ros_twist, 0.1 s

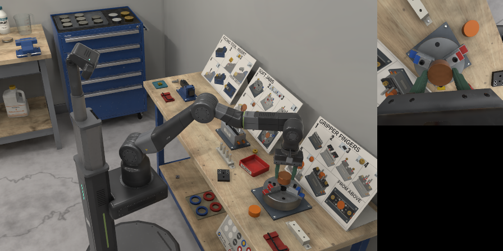R 478 -559 1039, 0 0 -100, -76 65 0, 56. Base. Camera -580 -1442 2168, 45 69 -56, 84 -54 1

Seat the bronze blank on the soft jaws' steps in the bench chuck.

twist: {linear: {x: 0.000, y: 0.000, z: 0.000}, angular: {x: 0.00, y: 0.00, z: 0.00}}
gripper: {position: 0.045}
cmd_vel: {linear: {x: 0.000, y: 0.000}, angular: {z: 0.00}}
